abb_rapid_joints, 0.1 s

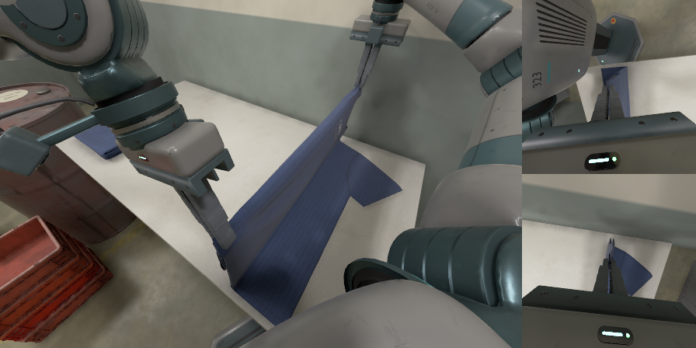R joints 118 71 -96 82 -89 110 -108, 547 -629 1080, 4 -8 -100, -89 -46 0, 5. L joints 123 15 -88 127 137 -65 43, 262 -51 1077, -30 -15 -94, 83 43 -34, 4. Torso joints 619. Base. Head -28 47. Camera 125 -40 1343, 60 -32 -73, -47 -88 0
T_ROB_R: MoveAbsJ [118.5,71.2,-96.1,81.6,-89.0,110.1,-108.1], vmax, fine, tool0;
T_ROB_R: g_MoveTo 5.0;
T_ROB_L: MoveAbsJ [123.2,14.5,-88.0,126.8,136.8,-65.2,42.8], vmax, fine, tool0;
T_ROB_L: g_MoveTo 4.2;
Set_torso [618.5];
Set_base [0.0,0.0,0.0];
Set_head [-27.9,46.9];

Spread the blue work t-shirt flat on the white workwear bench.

T_ROB_R: MoveAbsJ [117.9,70.4,-97.1,81.4,-89.0,108.9,-107.6], vmax, fine, tool0;
T_ROB_R: g_MoveTo 2.4;
T_ROB_L: MoveAbsJ [122.1,15.3,-89.0,127.0,135.7,-65.4,41.9], vmax, fine, tool0;
T_ROB_L: g_MoveTo 1.0;
